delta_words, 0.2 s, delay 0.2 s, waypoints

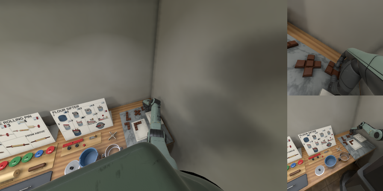R 15 893 619, -13 99 -5, -36 0 93, 18, tips 23 30 128, 23 83 131, 8 53 90, -13 48 80. Base. Head 67 47. Camera 916, 0 74 68, 100 0 0

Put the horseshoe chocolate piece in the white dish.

R down 6 tipaway 0 close 1t500500500i500501500m500500500r500500499 B500500500 E500500
